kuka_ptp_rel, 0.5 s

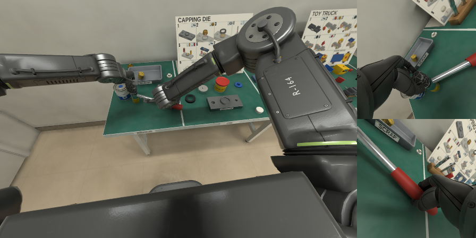R joints 106 7 -129 103 62 -69 126, 514 -21 13, 0 0 -100, 93 -36 0, 0, tips 12 32 103, 20 46 104, 5 44 104, -9 36 47, -18 35 42. L joints 110 40 -121 106 58 -53 68, 582 152 100, 8 11 -99, -98 21 -5, 17, tips 12 -19 104, 13 -60 105, 6 -38 53, -9 -36 47, -18 -35 43. Torso joints 587. Base. Camera 124 -8 494, 54 -7 -84, -13 -99 0

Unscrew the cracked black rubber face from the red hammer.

R: GRIP(0.6)
R: SET_thumb({thumb_x 1.3, thumb_y 0.8, thumb_z -0.6})
L: PTP_REL {A1 -0.14, A2 0.10, A3 0.03, A4 -0.06, A5 -0.11, A6 0.07, A7 -0.08}
L: GRIP(27.1)
L: SET_thumb({thumb_x -4.1, thumb_y 19.7, thumb_z 2.9})
L: SET_index({index_x -1.9, index_y -18.1, index_z 2.9})
L: SET_middle({middle_x 0.0, middle_y 1.0, middle_z 4.1})
L: SET_ring({ring_x 0.2, ring_y 0.2, ring_z 1.3})
L: SET_little({little_x -0.4, little_y 1.0, little_z 1.0})
